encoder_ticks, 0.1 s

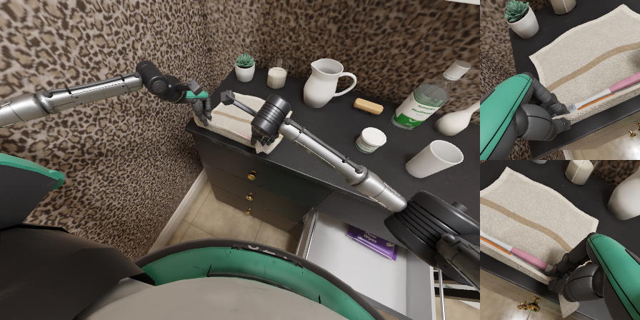R joints 46 15 -65 103 17 -90 84, 449 63 898, -6 23 -97, 97 -21 -11, 0, tips 16 37 126, 23 50 126, 5 51 126, -12 47 122, -28 49 109. L joints 57 68 -70 106 68 -47 33, 488 237 898, -14 -19 -97, -97 20 10, 0, tips 15 -39 126, 21 -51 126, 5 -50 127, -13 -47 122, -27 -49 109. Torso joints 310. Base. Head 14 55. Camera 95 17 1351, 50 14 -85, 24 -97 -1
2571,2222,1307,3223,2239,1020,3005,0,16,37,126,23,50,126,5,51,126,-12,47,122,-28,49,109,2697,2821,1250,3254,2820,1513,2420,0,15,-39,126,21,-51,126,5,-50,127,-13,-47,122,-27,-49,109,310,0,0,2048,2207,2674

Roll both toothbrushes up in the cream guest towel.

2587,2203,1354,3159,2330,1016,2957,0,19,73,108,19,31,117,5,41,121,-13,47,121,-28,50,109,2762,2754,1220,3167,2893,1419,2377,0,19,-74,109,19,-32,117,5,-38,121,-13,-47,122,-27,-50,109,311,0,0,2048,2206,2673
